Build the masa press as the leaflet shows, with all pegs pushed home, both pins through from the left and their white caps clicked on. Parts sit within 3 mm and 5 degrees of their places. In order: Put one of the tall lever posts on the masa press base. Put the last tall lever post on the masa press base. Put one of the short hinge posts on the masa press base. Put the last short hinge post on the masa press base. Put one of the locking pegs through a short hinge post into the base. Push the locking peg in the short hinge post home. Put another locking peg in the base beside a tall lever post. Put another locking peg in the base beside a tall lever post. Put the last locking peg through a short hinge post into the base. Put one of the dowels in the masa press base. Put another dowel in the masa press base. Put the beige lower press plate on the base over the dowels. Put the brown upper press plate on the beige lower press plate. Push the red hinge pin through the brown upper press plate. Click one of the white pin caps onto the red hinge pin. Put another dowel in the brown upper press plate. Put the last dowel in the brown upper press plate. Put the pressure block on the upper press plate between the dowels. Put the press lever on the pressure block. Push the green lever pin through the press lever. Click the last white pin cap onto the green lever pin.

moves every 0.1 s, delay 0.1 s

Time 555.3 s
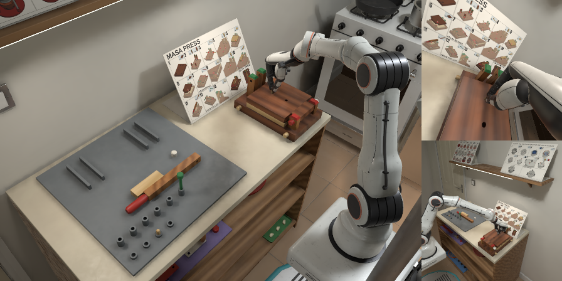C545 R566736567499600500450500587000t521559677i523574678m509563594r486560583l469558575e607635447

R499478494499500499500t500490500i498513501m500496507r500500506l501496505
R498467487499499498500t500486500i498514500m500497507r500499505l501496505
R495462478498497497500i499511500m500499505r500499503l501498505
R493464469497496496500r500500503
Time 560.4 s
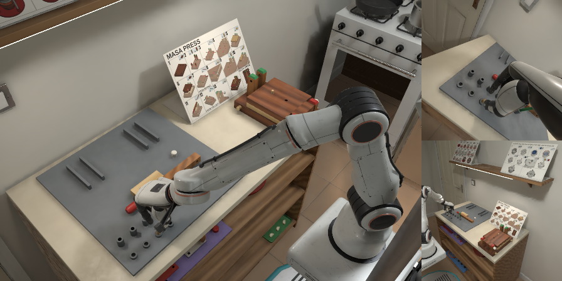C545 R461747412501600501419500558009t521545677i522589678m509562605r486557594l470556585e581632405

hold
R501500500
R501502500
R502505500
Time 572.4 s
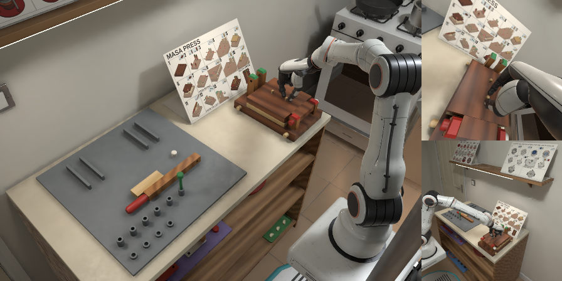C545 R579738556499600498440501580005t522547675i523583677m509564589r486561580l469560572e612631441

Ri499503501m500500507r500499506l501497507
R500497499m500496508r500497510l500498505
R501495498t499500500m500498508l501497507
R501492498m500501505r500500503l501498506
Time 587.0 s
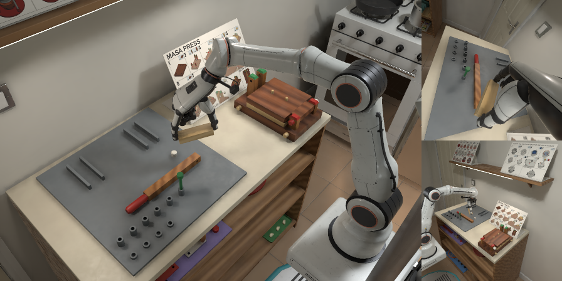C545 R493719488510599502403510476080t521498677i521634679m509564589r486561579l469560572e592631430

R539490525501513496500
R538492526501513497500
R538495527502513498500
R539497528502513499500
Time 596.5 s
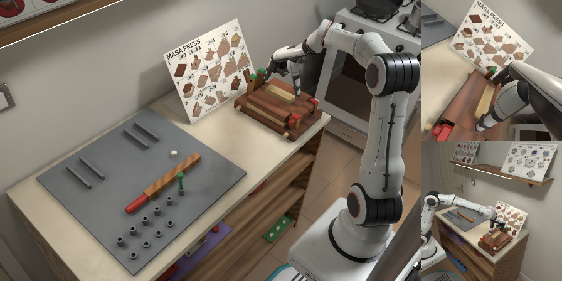C545 R572723557503600499427503568091t521489677i522642678m509562605r486557594l469556584e611631440

R497482487
R497488491498500498500
R499494495
R500498498
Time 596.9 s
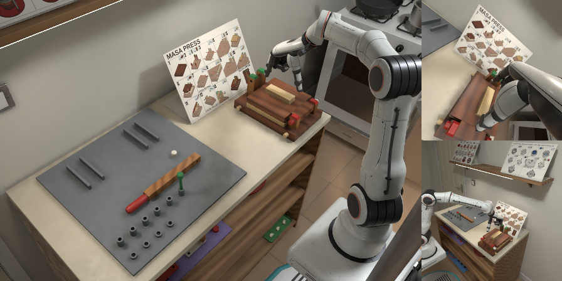C545 R571716553506600496427507568091t521489677i522642678m509562605r486557594l469556584e610630437

hold
hold
Rm500500501
Rt500499499i503503499m499501516
Rt500497499i508505499m498516546
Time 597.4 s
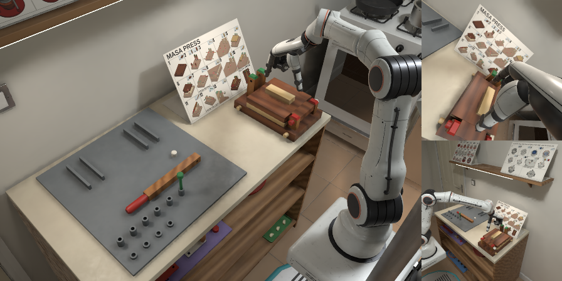C545 R571716552506600496427507568091t521489677i522642678m509562606r486557594l469556584e610630437

Rt500496499i509507499m499558566
Rt500496499i508508498m501575552
R500499499m502559522
Rm501530502
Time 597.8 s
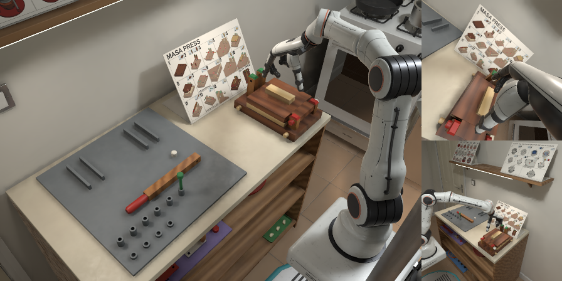C545 R571716552506600496427507568131t521485675i532648677m508627678r486557594l469556584e610630437

Rm501515499
hold
Rm500505500
hold
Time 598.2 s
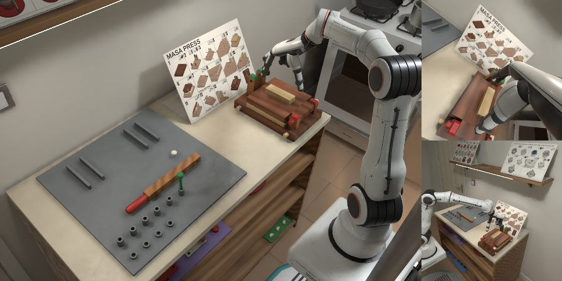C545 R571716552506600496427507568136t521484675i533649677m509649678r486557594l469556584e610630437

hold
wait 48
R493498493t500509502i500494501m500497500
R485497487499500499500t500514502i500489501m500491500
R475496479499500498500t500516501i500487501m500488500
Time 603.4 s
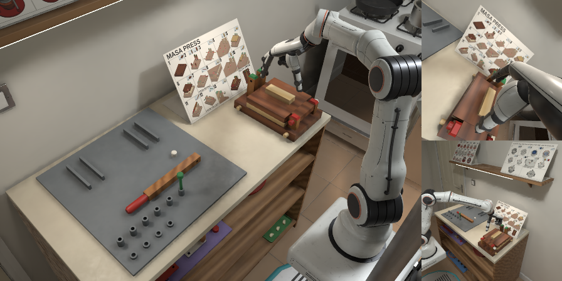C545 R568715550506600495427508568129t521493677i533642678m509645678r486557594l469556584e610630435

R468496473498500498500t500511500i501489500m500488500
R462496467498500498500t500509500i501489500m500488500
R460496466498499497500t500511500i500489500m500488500
R458496465497499497500t500512500i500489500m500488500
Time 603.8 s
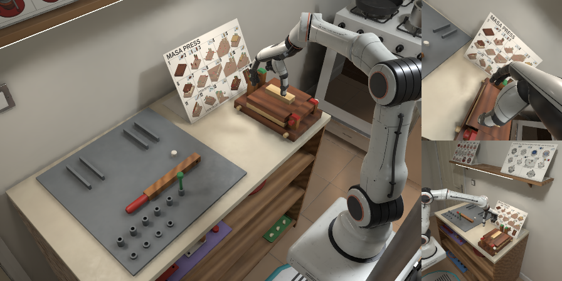C545 R553714537510599493428513568099t521507677i534626678m509629678r486557594l469556584e608628428

R459496465497500498500t500510500i500489500m500488500
R461496465497500498500t500509500i500489500m500488500
R461495465497500498500t500508500i500489500m500488500
R460495465497500498500t500509500i500488500m500488500
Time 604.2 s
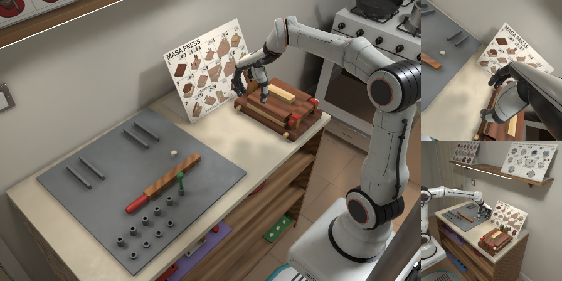C545 R536713522515598489429518568071t521520677i534612678m509613678r486557594l469556584e606627423

R460494466497499498500t500509500i500488500m500488500
R460496466497499498500t500509500i500494500m500494500
R460498467t500508500i500495500m500495500
R460501466t500504500m500497500
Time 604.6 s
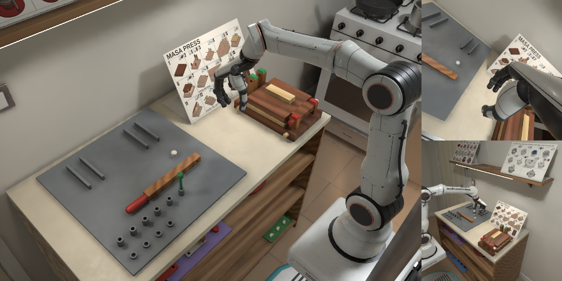C545 R518711507518597486429523567049t521531677i534601678m509602678r486557594l469556584e602627422

R460502466500500502500m500498500
R461503466501500503500t501507498i499496499m500495499r500501497l501500498
R462503466501500503500t500501500i500500499m500499500r500501500l501500501
R462502466502500503500i500501500r500500501
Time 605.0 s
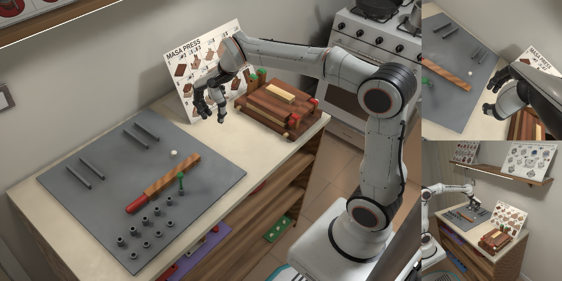C545 R500713492516598487429521567039t522536676i533597678m509598677r486557592l470556583e598628420

R461501467502500503500
R459501467501499503500t500499500
R459502468501499503500
R460504467502500503500
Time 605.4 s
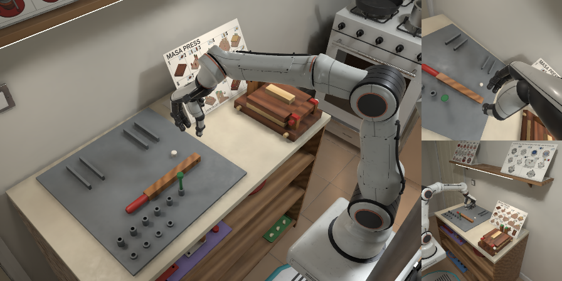C545 R482714478513599490428517567044t521534677i534599678m509599678r486557594l470555585e592629419

R460504465502500503500
R462505466502499503500
R464508468502499503500
R471515474502500504500
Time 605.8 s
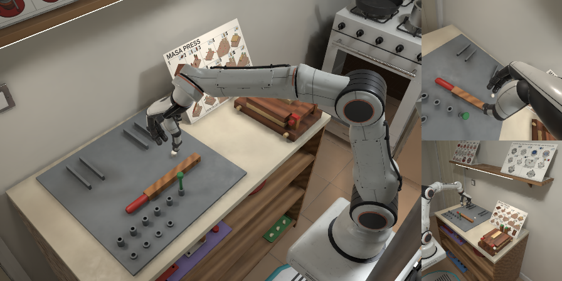C545 R465717464511599494427512567044t521534677i534599678m509599678r486557594l470555585e583632418

R478524480503500505500
R489536488504500506500
R498545494504500506500
R503548498503500505500
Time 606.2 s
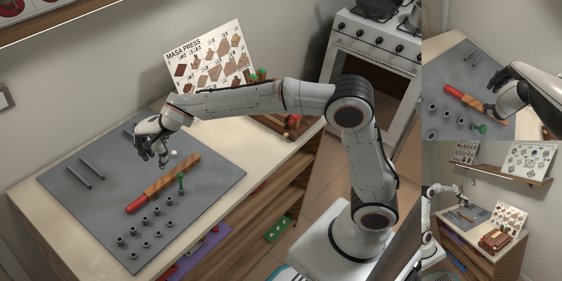C545 R458732458504600499426504568044t521534677i534599678m509599678r486557594l470556585e579633417

R504544501502500504500
R504536501
R504524501
R504511501
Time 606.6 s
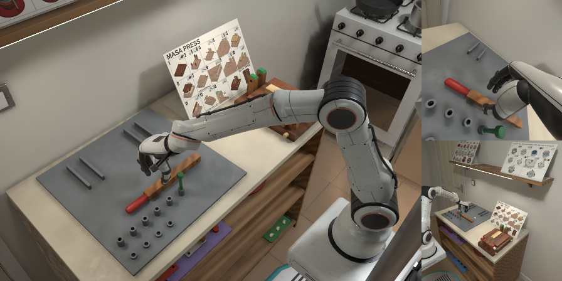C545 R458747458501600501426500568044t521534677i534599678m509599678r486557594l470556585e575635417

hold
hold
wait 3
R502499501
R503499502
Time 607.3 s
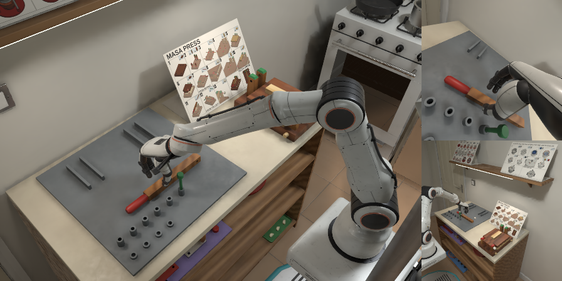C545 R459748458501600501426500568044t521534677i534599678m509599678r486557594l470556585e575635418

hold
hold
hold
R502501499
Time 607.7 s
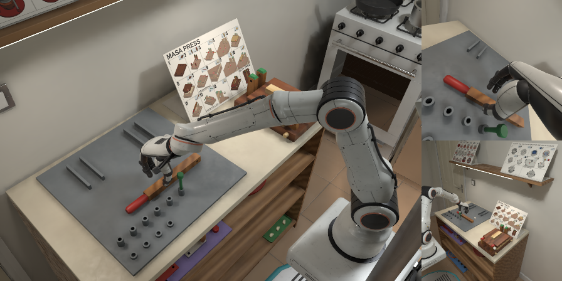C545 R459748458501600501426500568044t521534677i534599678m509599678r486557594l470556585e575635418

R502503499
R502506499
R502508499
R502509499
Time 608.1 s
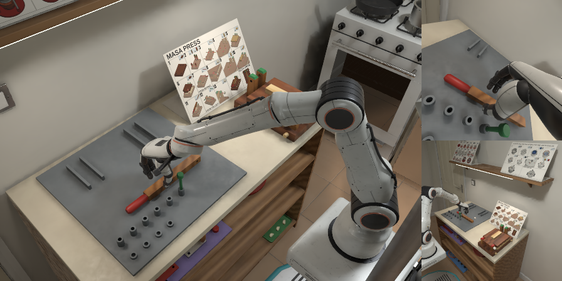C545 R459751458501600501426500568044t521534677i534599678m509599678r486557594l470556585e574636418

R501509499
R501510500
R501510500
R501507500
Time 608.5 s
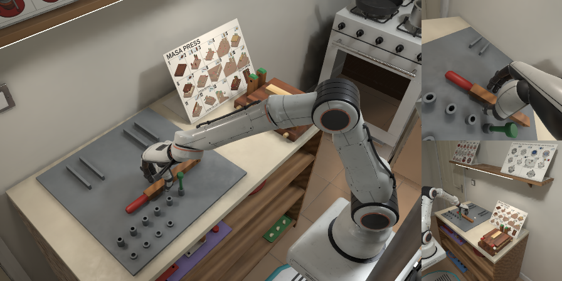C545 R459756458501600501426500568044t521534677i534599678m509599678r486557594l470556585e572637418

R501503500
R502501500
hold
hold
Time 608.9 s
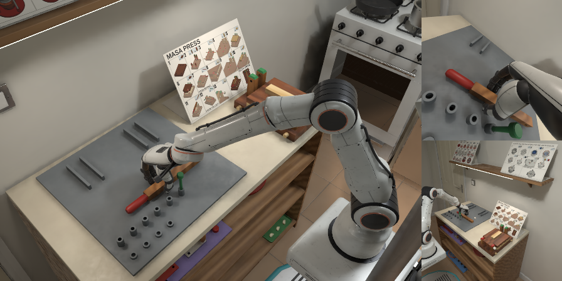C545 R459757458501600501426500568044t521534677i534599678m509599678r486557594l470556585e572637418

R501499500
Rt500503500i500497500m500497500
Rt500506500i500495500m500495500
Ri500495500m500495500
Rt500505500i500495500m500495500
Rt500504500i500495500m500495500
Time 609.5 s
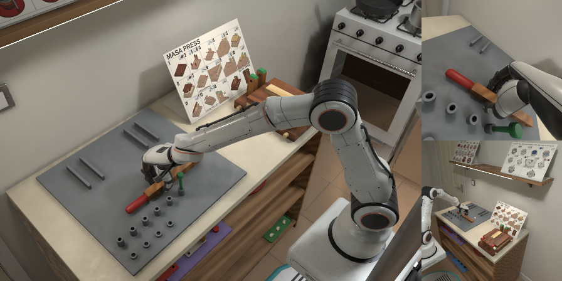C545 R459757458501600501426500568034t522539677i534594678m509594678r486557594l470556585e572637418

Rt500504500i500495500m500495500
Rt500499500i500495500m500495500
Rt500501500i500499500m500499500
Rt501512497i499496498m500496498r500500498l500500498
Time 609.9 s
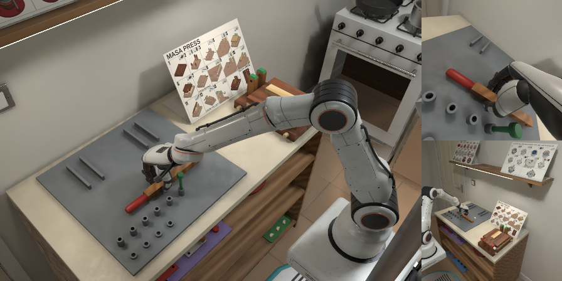C545 R459757458501600501426500568028t521540677i534589678m509589678r486557594l470556585e572637418

Rt502524493i499492497m500492496r500500496l500500496
Rt502529491i498488496m500488495r500500496l501500496
Rt502526491i498487496r500500496l501501496
Rt502526492m499487495r500500496l501501496
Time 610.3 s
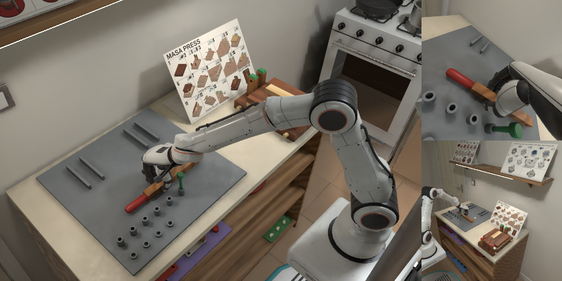C545 R459757458501600501426500568024t522543676i534589678m509589678r486557590l470556581e572637418

Rr500500496
Rr499501496l500501497
Rr499501496l500501497
hold
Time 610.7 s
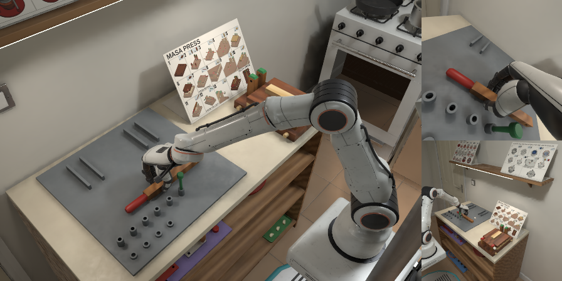C545 R459757458501600501426500568024t522544676i533589678m509589678r486557585l470557577e572637418

Rr500501496l500501497
hold
hold
R502496500r500502499l500501499
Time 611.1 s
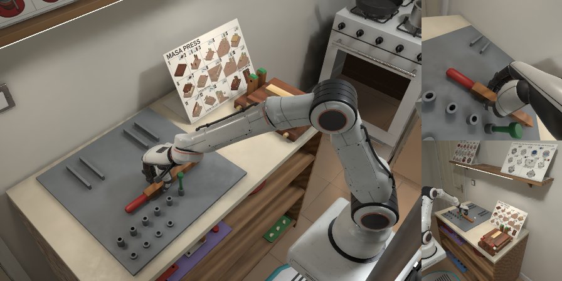C545 R459757458501600501426500568024t522544676i533589678m509589678r486558581l469558573e572637418

R502494500
R502491499
R501489499r499502499
R501485500
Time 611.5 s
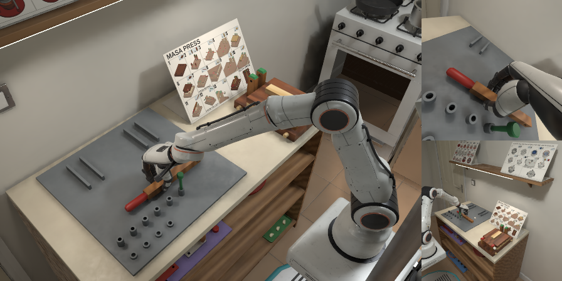C545 R460755458501600501426500568024t522544676i533589678m509589678r486560580l469559573e573636418

R501482500
R502479500
R502478500
R501478500
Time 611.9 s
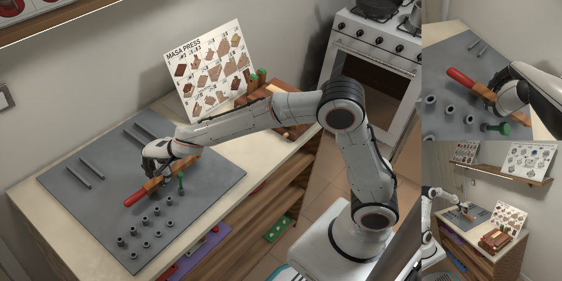C545 R460747458501600501426500568024t522544676i533589678m509589678r486561580l469560573e577634417

R501480499
R501484499
R501488500
R501493500
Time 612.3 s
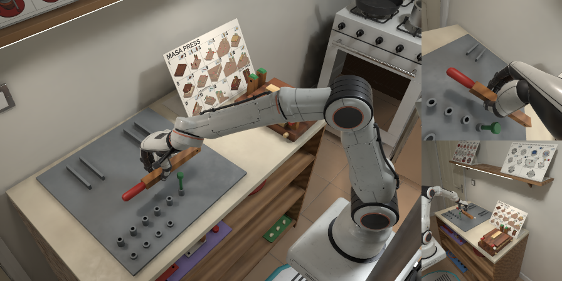C545 R460740457501600501426500568024t522544676i533589678m509589678r486561580l469560573e579633416

hold
hold
hold
R502492501
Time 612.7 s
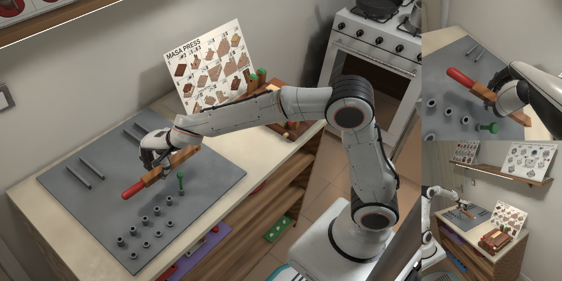C545 R460739457501600501426500568024t522544676i533589678m509589678r486561580l469560573e579633416

R503484502
R504475502500499500500
R506470503
R509467505499498499500
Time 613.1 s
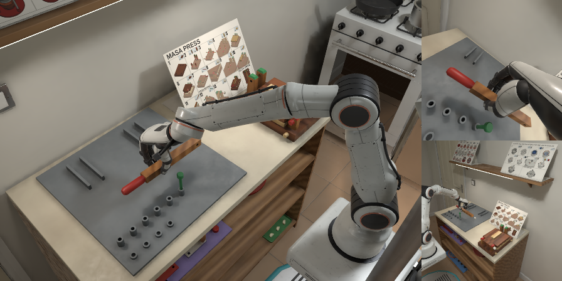C545 R461731458501600501426500567024t522544676i533589678m509589678r486561580l469560573e583631416

R513466506499496498500
R516469506498495498500
R518473506498495498500
R515479506499496498500
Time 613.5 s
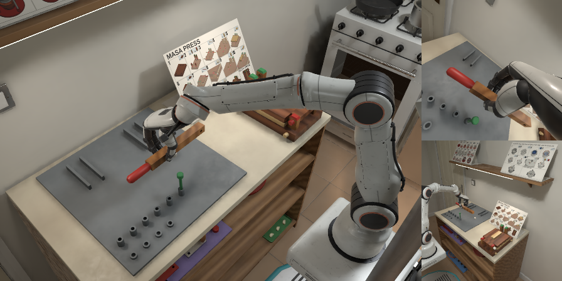C545 R467718461503600499422503562024t522544676i533589678m509589678r486561580l469560573e590629415

R511485504499497498500
R506493503
hold
hold
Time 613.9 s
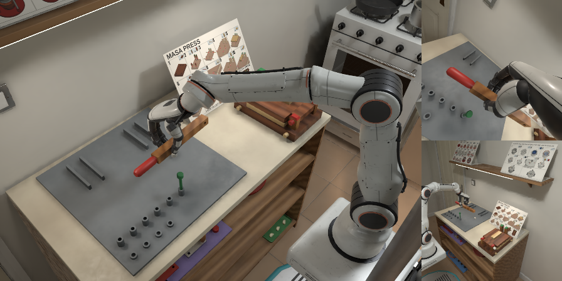C545 R470714462505600498420505560024t522544676i533589678m509589678r486561580l469560573e592628415

Rm499486494
B500499500
B501492500
R502498500 B503480500
B505466500
